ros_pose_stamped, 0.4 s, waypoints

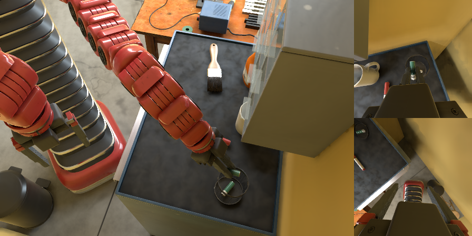R 626 65 270, 0 0 -100, 0 -100 0, 80. L 809 385 130, 45 35 -82, 59 -81 -2, 13. Camera 945 165 814, -43 23 -87, 50 86 -2
right_pose: {position: {x: 0.6263, y: 0.0648, z: 0.2700}, orientation: {x: 1.000, y: 0.001, z: 0.000, w: 0.000}}
right_gripper: {position: 0.0800}
left_pose: {position: {x: 0.8091, y: 0.3846, z: 0.1304}, orientation: {x: -0.908, y: -0.292, z: -0.281, w: 0.103}}
left_gripper: {position: 0.0125}

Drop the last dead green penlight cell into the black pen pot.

right_pose: {position: {x: 0.6259, y: 0.0644, z: 0.2701}, orientation: {x: 1.000, y: 0.001, z: 0.000, w: 0.000}}
left_pose: {position: {x: 0.8294, y: 0.3840, z: 0.1367}, orientation: {x: -0.908, y: -0.284, z: -0.295, w: 0.092}}
left_gripper: {position: 0.0003}
